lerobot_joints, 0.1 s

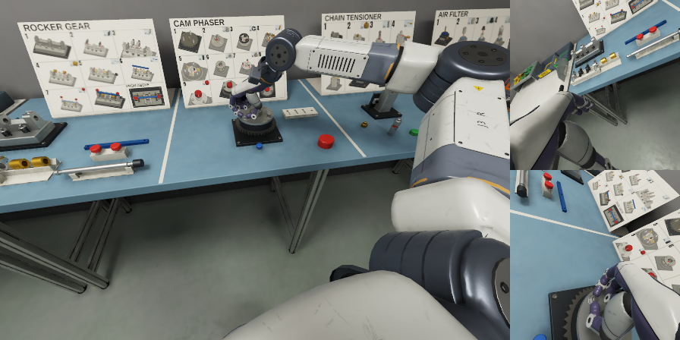R joints 118 61 -113 97 100 -54 6, 594 -285 65, 0 0 -100, 87 49 0, 1, tips 16 35 106, 19 58 109, 7 44 66, -10 40 59, -21 40 53. L joints 89 92 -50 123 92 -91 32, 400 400 164, 0 0 -100, -100 0 0, 96, tips 15 12 123, 21 -106 124, 4 -106 125, -13 -107 122, -28 -104 102. Torso joints 492. Base. Head -31 46. Camera 120 -40 384, 60 -35 -72, -51 -86 0
{"right_j1.pos": 118.3, "right_j2.pos": 60.6, "right_j3.pos": -112.7, "right_j4.pos": 97.4, "right_j5.pos": 99.9, "right_j6.pos": -54.0, "right_j7.pos": 6.2, "right_grip.pos": 1, "right_thumb_x.pos": 15.6, "right_thumb_y.pos": 34.6, "right_thumb_z.pos": 106.2, "right_index_x.pos": 18.7, "right_index_y.pos": 58.2, "right_index_z.pos": 108.7, "right_middle_x.pos": 6.6, "right_middle_y.pos": 43.5, "right_middle_z.pos": 65.9, "right_ring_x.pos": -9.5, "right_ring_y.pos": 40.2, "right_ring_z.pos": 58.7, "right_little_x.pos": -21.0, "right_little_y.pos": 39.9, "right_little_z.pos": 53.2, "left_j1.pos": 88.5, "left_j2.pos": 92.3, "left_j3.pos": -49.7, "left_j4.pos": 123.3, "left_j5.pos": 92.2, "left_j6.pos": -90.8, "left_j7.pos": 31.6, "left_grip.pos": 100, "left_thumb_x.pos": 15.1, "left_thumb_y.pos": 12.0, "left_thumb_z.pos": 123.1, "left_index_x.pos": 21.1, "left_index_y.pos": -105.7, "left_index_z.pos": 124.2, "left_middle_x.pos": 4.0, "left_middle_y.pos": -106.2, "left_middle_z.pos": 125.3, "left_ring_x.pos": -12.5, "left_ring_y.pos": -106.9, "left_ring_z.pos": 121.5, "left_little_x.pos": -28.1, "left_little_y.pos": -104.4, "left_little_z.pos": 102.2, "t1.pos": 491.7, "forward.pos": 0.0, "left.pos": 0.0, "turn_left.pos": 0.0, "pan.pos": -30.5, "tilt.pos": 45.9}

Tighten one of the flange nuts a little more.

{"right_j1.pos": 122.4, "right_j2.pos": 59.7, "right_j3.pos": -117.2, "right_j4.pos": 102.2, "right_j5.pos": 88.2, "right_j6.pos": -55.2, "right_j7.pos": 30.0, "right_grip.pos": 0, "right_thumb_x.pos": 19.7, "right_thumb_y.pos": 53.4, "right_thumb_z.pos": 94.6, "right_index_x.pos": 22.4, "right_index_y.pos": 37.1, "right_index_z.pos": 93.9, "right_middle_x.pos": 6.6, "right_middle_y.pos": 44.5, "right_middle_z.pos": 62.9, "right_ring_x.pos": -10.4, "right_ring_y.pos": 41.1, "right_ring_z.pos": 57.3, "right_little_x.pos": -21.0, "right_little_y.pos": 40.9, "right_little_z.pos": 51.2, "left_j1.pos": 88.6, "left_j2.pos": 92.2, "left_j3.pos": -49.6, "left_j4.pos": 123.2, "left_j5.pos": 92.2, "left_j6.pos": -91.0, "left_j7.pos": 31.6, "left_grip.pos": 100, "left_thumb_x.pos": 15.1, "left_thumb_y.pos": 12.0, "left_thumb_z.pos": 123.1, "left_index_x.pos": 21.1, "left_index_y.pos": -105.7, "left_index_z.pos": 124.2, "left_middle_x.pos": 4.0, "left_middle_y.pos": -106.2, "left_middle_z.pos": 125.3, "left_ring_x.pos": -12.5, "left_ring_y.pos": -106.9, "left_ring_z.pos": 121.5, "left_little_x.pos": -28.1, "left_little_y.pos": -104.4, "left_little_z.pos": 102.2, "t1.pos": 491.1, "forward.pos": 0.0, "left.pos": 0.0, "turn_left.pos": 0.0, "pan.pos": -30.5, "tilt.pos": 45.9}
